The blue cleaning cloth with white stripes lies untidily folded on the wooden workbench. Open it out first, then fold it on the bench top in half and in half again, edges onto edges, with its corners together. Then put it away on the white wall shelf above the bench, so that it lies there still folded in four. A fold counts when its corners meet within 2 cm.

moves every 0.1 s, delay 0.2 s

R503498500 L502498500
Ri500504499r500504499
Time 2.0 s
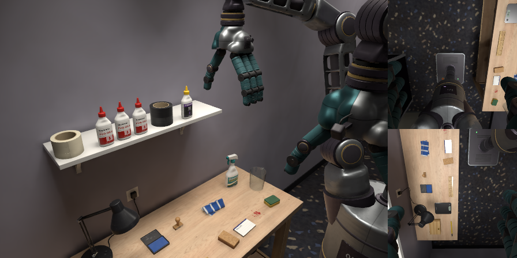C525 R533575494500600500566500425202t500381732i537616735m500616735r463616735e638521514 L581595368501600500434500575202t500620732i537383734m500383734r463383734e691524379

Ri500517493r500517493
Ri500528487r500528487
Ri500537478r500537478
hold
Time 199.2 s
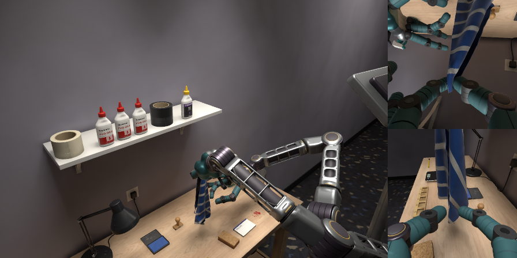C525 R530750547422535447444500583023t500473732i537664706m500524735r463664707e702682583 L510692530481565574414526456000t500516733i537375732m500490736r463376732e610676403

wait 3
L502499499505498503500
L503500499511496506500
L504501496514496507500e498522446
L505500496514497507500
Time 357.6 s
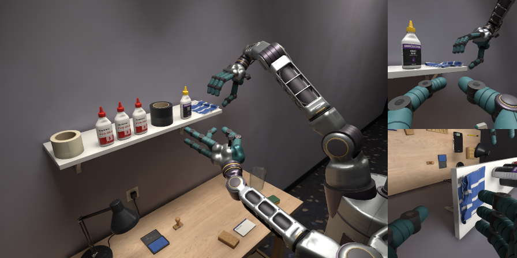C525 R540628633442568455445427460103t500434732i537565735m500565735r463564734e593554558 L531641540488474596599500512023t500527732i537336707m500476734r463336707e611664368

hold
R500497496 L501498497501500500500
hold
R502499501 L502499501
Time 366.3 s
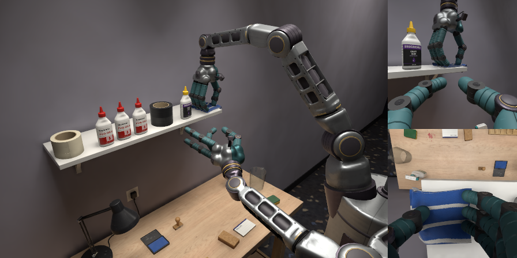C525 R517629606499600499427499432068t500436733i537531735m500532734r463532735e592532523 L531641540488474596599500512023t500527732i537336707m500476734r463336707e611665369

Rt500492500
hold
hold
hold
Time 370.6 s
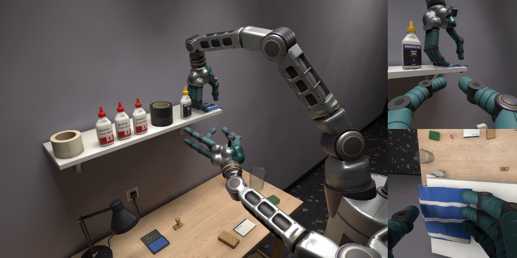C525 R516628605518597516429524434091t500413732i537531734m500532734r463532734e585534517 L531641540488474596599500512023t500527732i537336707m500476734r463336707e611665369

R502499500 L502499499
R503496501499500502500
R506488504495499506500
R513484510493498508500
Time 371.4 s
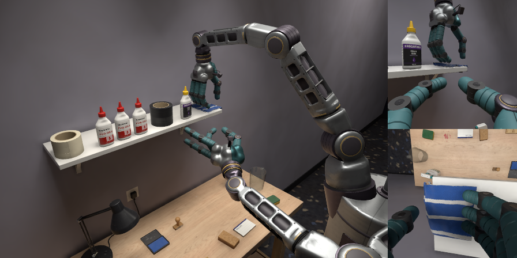C525 R519624609509599508429512431091t500413732i537533735m500532734r463532735e591532521 L531641540488474596599500512023t500527732i537336707m500476734r463336707e611665368

R505511503
R502509499 L501498499
R502503499
hold
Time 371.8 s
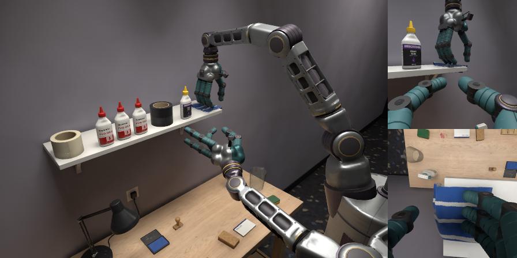C525 R524628614504600503428505431091t500413732i537533735m500532734r463532735e593532524 L531641540488474596599500512023t500527732i537336707m500476734r463336707e611665368

hold
R503500500
hold
hold
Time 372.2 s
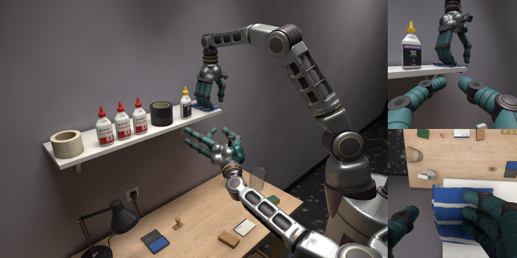C525 R524629614504600504428505431091t500413732i537533735m500532734r463532734e593532524 L531641540488474596599500512023t500527732i537336707m500476734r463336707e611665369

R499500498
R495500496
R492500494
R491500493
R491500493
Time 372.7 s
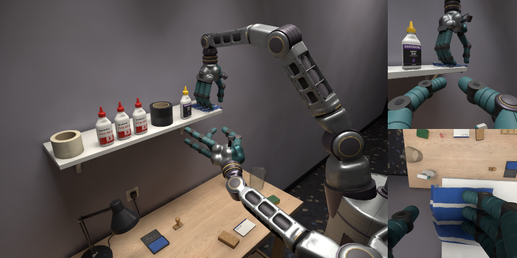C525 R523629613504600504428505431091t500413732i537531734m500532734r463532734e592532524 L531641540488474596599500512023t500527732i537336707m500476734r463336707e611665368

R492500493
R493500493e486509497
R493500493e486509497
R492500493e488508499
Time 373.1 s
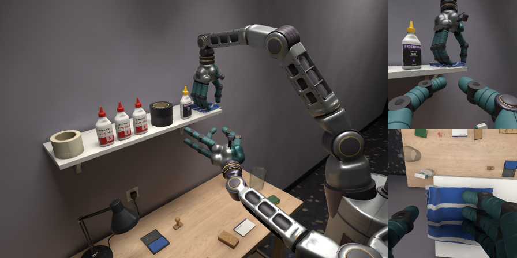C525 R519629611504600504428506431091t500413732i537531734m500532734r463532734e590533523 L531641540488474596599500512023t500527732i537336707m500476734r463336707e611665368

R493499494
R496500496
R500500498
hold
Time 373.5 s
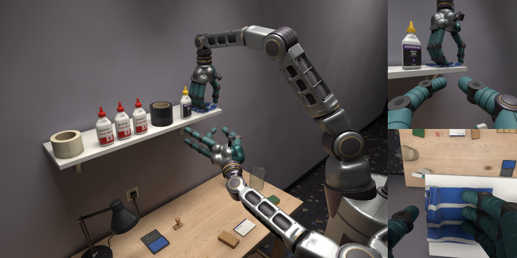C525 R515629609504600504428506431091t500413732i537531734m500532734r463532734e588534522 L531641540488474596599500512023t500527732i537336707m500476734r463336707e611665368

hold
Lt500504500i500505504m500496500r500503503
Lr500505504
Li500505504r500505504
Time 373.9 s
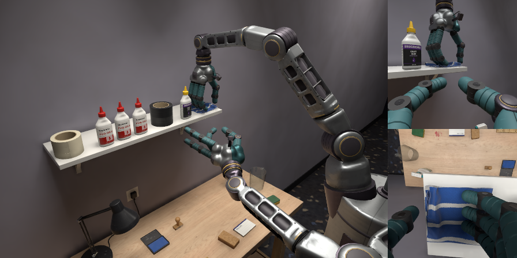C525 R515629608504600504428506431091t500413732i537531734m500532734r463532734e588535522 L531641540488474596599500512023t500527732i537336707m500476734r463336707e611665368

Li500505504r500505504
Li500505504r500505504
Li500505504r500505504
Li500505504r500505504
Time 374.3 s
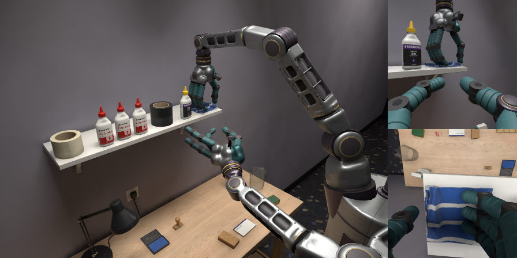C525 R515629608504600504428506431091t500413732i537531734m500532734r463532734e588534522 L531641540488474596599500512031t500531732i537342711m500472734r463341711e611665368

Li500505504r500505504
Li500505504r500505504
Li500505504r500505504
Li500505504r500505504
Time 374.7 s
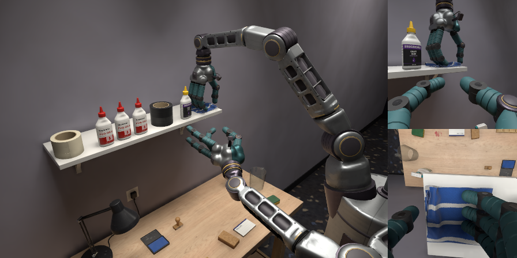C525 R515629608504600504428506431091t500413732i537531734m500532734r463532734e588534522 L531641540488474596599500512031t500531732i537348716m500472734r463347716e611665368

Li500505504r500505504
Li500505504r500505504
Li500505504r500505504
L502499500i500505504r500505504
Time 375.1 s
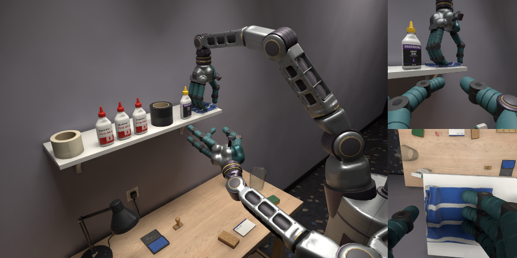C525 R515629608504600504428506431091t500413732i537531734m500532734r463532734e588534522 L531641540488474596599500512031t500531732i537353721m500472734r463353721e611665368

Li500506504r500505504
L502499501i500506504r500506504
Li500506503r500506503
L502498500i500506503r500506503
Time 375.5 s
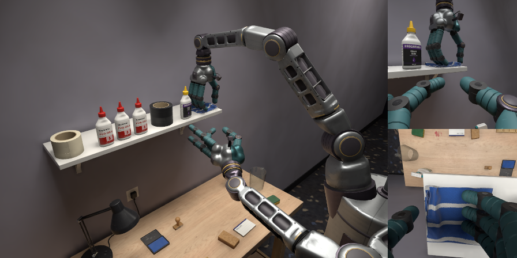C525 R515629608504600504428506431091t500413732i537531734m500532734r463532734e588534522 L531641540488474596599500512031t500531732i537359725m500472734r463358725e611665369

Li500506503r500506503
Li500506503r500506503e497494503
Li500506503r500506503e495488502
Li500506503r500506503e494484502
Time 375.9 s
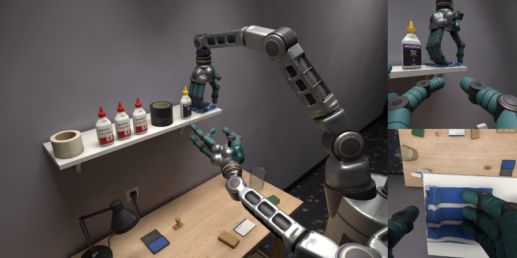C525 R515629608504600504428505431091t500413732i537531734m500532734r463532734e588534522 L531641540488474596599500512031t500531732i537367729m500472734r463366729e611665369

Li500506503r500506503e494483502
Li500506503r500506503e494482502
L504497503499500500500i500506503r500506503e494482503
L515493517496498499500i500506503r500506503e495483502
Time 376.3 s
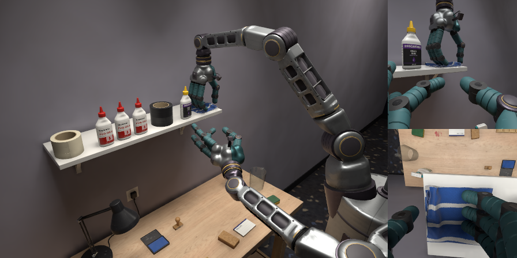C525 R515629608504600504428506431091t500413732i537531734m500532734r463532734e588534522 L531642540488473596599500512031t500531732i537374733m500472734r463373732e610660368

L527486532492495498500i500506503r500506503
L535484541490493498500i500506503r500506503
L535482541490493498500i500506502r500506502
L534483540490494497500i500506502r500506502
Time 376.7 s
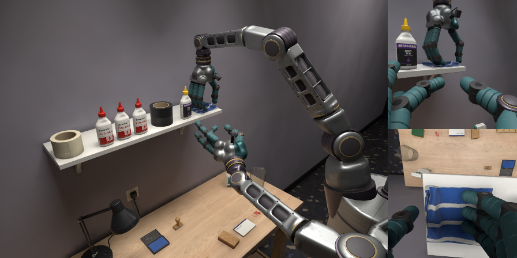C525 R514629608504600504428506431091t500413732i537531734m500532734r463532734e588535522 L535640547485478597599499515031t500531732i537381736m500472734r463380736e608653368

L533482540491494497500i500506502r500506502
L534483540491493498500i500506502r500506502
L535483541491493498500i500506502r500506502
L535482541491494498500i500506502r500506502
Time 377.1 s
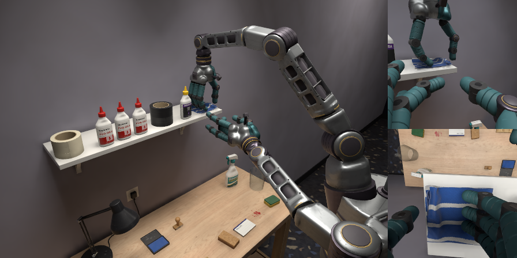C525 R515629608504600504428505431091t500413732i537532735m500532734r463532734e588535522 L548634564475493597597498525031t500531732i537388739m500472734r463387739e605648374

L534482541491494498500i500506502r500506502
L533482541491494498500i500506502r500506502
L534482542491494498500i500506502r500506502
L533483543491494497500i500506502r500506502e496454558
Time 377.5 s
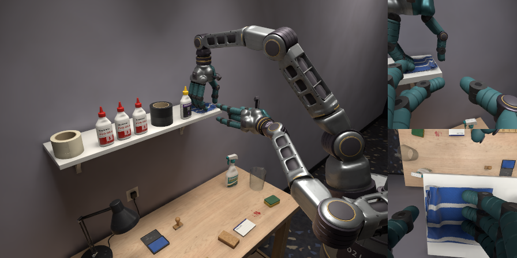C525 R515629608504600504428505431091t500413732i537531734m500532734r463532734e588534522 L561628581466508594594498534031t500531731i537395741m500472734r463394741e600638389

L530484542491494498500i500506502r500506502e499473561
Re492506502 L519489535494495499500i500506502r500506502e501489552
L507495528i500506502r500506502e502498537
Re492510502 L498501523i500506501r500506501e502502527
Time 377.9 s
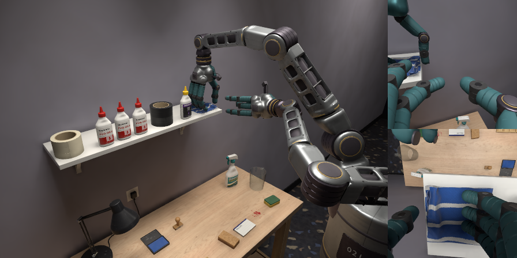C525 R515629608504600504428505431091t500413732i537531734m500532734r463532734e588534522 L573623598459522589591499542031t500531731i537402744m500472734r463401743e598621412

R501499498 L494497521i500506501r500506501e503502525
R502500498e492509502 L494501521i500506501r500506501e503504523
L496499521i500506501r500506501e503503523
Ri500502501 L499498514i500506501r500506501e502503515
